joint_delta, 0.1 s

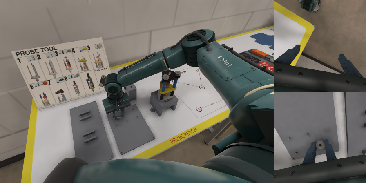R joints 87 25 -116 92 86 -62 68, 456 -107 832, 0 1 -100, 1 100 1, 25. L joints 92 96 -99 136 -95 85 -123, 278 360 967, 0 -1 -100, -29 96 0, 110. Torso joints 429. Base. Head -26 46. Camera 102 -35 1358, 63 -30 -72, -43 -90 0

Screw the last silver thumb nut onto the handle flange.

R522512513522513478501476 B500500500
